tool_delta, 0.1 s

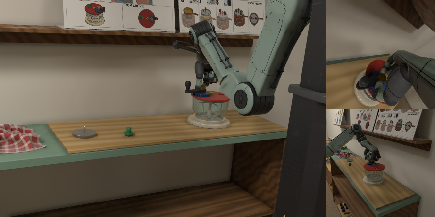R 179 334 1596, 1 100 0, 43 0 90, 12, tips 23 34 129, 24 78 131, 8 53 78, -13 50 70. Camera 1303, 2 25 97, 100 -7 0

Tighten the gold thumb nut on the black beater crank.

R500502499500501460502t500498500i500500499m500500500r500500500
